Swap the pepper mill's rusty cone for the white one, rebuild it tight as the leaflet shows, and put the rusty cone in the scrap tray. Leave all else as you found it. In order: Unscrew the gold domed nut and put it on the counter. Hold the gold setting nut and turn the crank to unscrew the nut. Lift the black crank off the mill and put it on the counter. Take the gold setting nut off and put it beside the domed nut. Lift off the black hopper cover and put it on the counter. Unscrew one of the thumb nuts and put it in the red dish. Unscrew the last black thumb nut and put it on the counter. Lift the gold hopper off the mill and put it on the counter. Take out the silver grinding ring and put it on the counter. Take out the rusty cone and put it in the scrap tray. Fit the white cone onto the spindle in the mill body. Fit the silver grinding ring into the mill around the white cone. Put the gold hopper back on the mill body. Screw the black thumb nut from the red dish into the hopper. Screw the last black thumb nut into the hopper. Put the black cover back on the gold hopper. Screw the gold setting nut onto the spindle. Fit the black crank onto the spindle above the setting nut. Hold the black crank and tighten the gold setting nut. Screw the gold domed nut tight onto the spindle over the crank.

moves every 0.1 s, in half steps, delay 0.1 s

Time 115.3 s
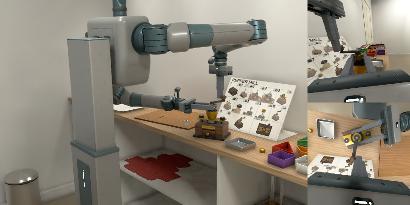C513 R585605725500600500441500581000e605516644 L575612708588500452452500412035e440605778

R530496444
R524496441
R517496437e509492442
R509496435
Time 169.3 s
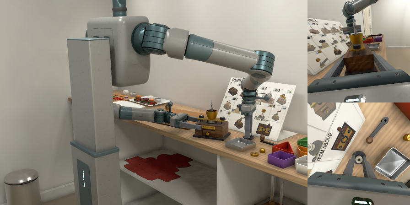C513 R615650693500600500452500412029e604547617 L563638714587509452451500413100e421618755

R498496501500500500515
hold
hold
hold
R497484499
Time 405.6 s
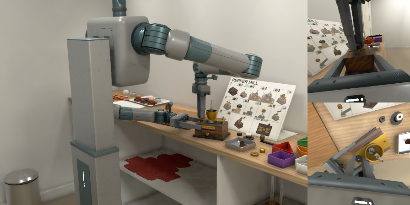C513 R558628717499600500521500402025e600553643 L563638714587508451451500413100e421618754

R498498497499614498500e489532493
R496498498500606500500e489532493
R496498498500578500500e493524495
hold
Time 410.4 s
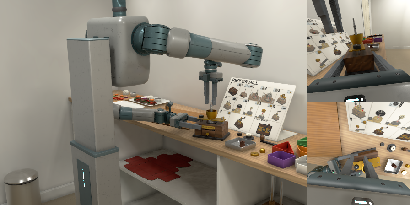C513 R572613728500600500563500422038e602541648 L563638714587508451451500413100e421618755

R542508490501450497500
R544512484501450497500
R545514482500450500500
R546514483500450500500
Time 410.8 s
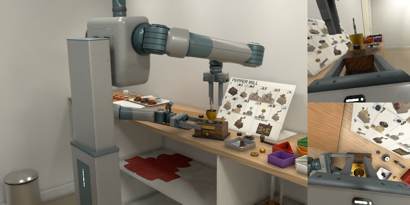C513 R579614727500600500582500442038e603540645 L563638714587508451451500413100e421618755

R545514482500450500500
R545514482500450500500e506492478
R543514483500448500500
R543514483502448499500
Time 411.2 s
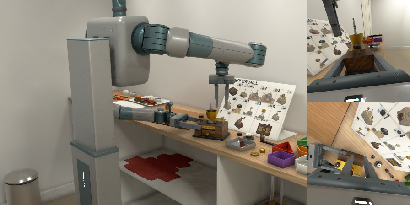C513 R587617724499600500595501470038e604540641 L563638714587509451451500413100e421618755

R543514483501448497500
R540520477501450497500
R535524473499450498500
R533528470500450500500
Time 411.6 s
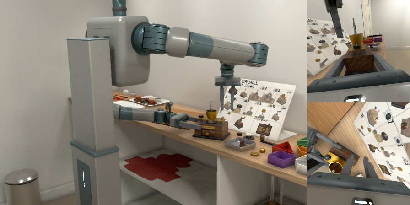C513 R594620721500600500600500497038e605539638 L563638714587509451451500413100e421618755

R532528468500450500500
R532530468500450500500
R533532470500450500500
R534532467500450500500
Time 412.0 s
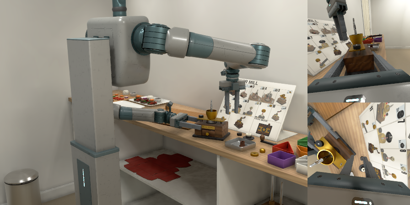C513 R599625716500600500597500525038e605540633 L563638714587509451451500413100e420618755

R532532468500448500500e502502476
R531530466502448499500
R530530467502448499500
R521530477501450497500
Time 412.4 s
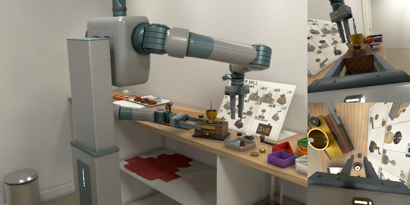C513 R604629712499600500588501548038e605541629 L563638714587508451451500413100e420618755

R511532487499450498500
R504532495500450500500
R499534498500450500500
R499534498500450500500
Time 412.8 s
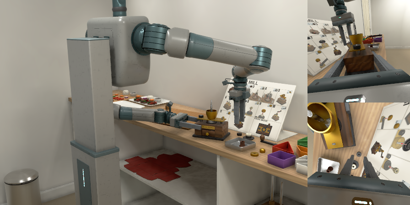C513 R607635709500600500572500570038e605542627 L563638714587508451451500413100e420618755

R502532499500452500500
R502522499500464500500
hold
hold
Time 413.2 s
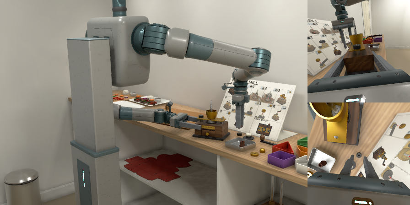C513 R607640708499600500550500587038e605545628 L563638714587508451451500413100e420618755

hold
R497498499
hold
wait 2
R500512500500490500503
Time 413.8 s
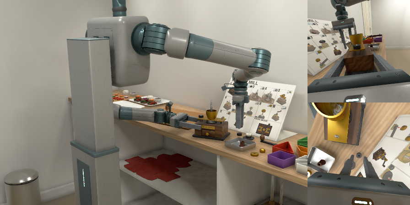C513 R607640708499600500548500588038e605545628 L563638714587508451451500413100e420618755

R500528500500480500500
R500540500500472500497e494514515
R498542501501470497493
R498536501501470497500
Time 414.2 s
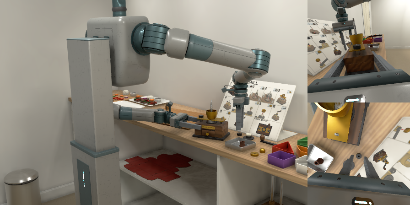C513 R607644709499600500541500591038e604547629 L563638714587508451451500413100e420618755

R497528499502468499500
R497522499500468500500
R497520499500470500500
R497514499500478500500
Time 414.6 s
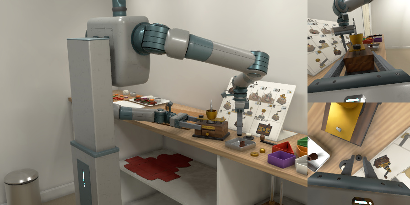C513 R608649709500600500525500597034e604548630 L563638714587508451451500413100e420618755

hold
hold
R497498499500498500476
hold
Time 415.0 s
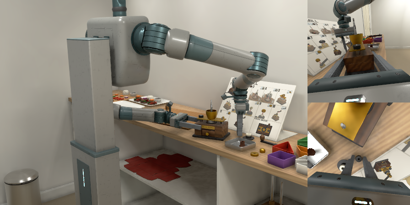C513 R607651709500600500516500599034e603549631 L563638714587508451451500413100e420618755

hold
hold
hold
hold
R499476498500486500500
